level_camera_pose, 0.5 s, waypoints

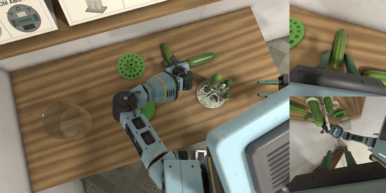R 456 848 196, -99 14 6, -6 0 -100, 38. L 135 1099 398, -22 71 67, 95 0 31, 45. Base. Camera 1118, 0 98 19, 100 0 0
R614712299401514506494500400038 L534775349478571567595500531045 B500500500

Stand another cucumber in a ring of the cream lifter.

L534771349479572567595500530025 B499500500
